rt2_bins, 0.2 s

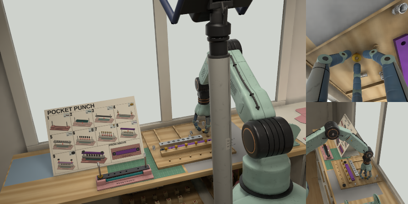R 565 -163 30, 0 0 -100, -34 94 0, 30, tips 0 -23 147, 20 12 147, -20 12 147. Base. Camera -601 646 787, 84 -38 -38, -44 -90 -7

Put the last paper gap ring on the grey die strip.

0 128 128 126 128 128 128 201 128 128 128 128 128 128 128 128 128 128 128 128
